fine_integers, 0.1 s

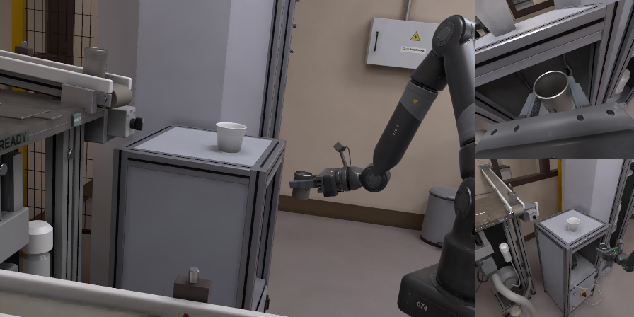R 35 -560 878, 46 -84 -27, -88 -48 0, 51. Camera 1055 442 1288, -60 -76 -24, -80 60 10
3484,-56021,87819,18168,-10695,13730,5073

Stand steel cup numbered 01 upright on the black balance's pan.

4137,-55564,84907,18211,-10660,13755,4093
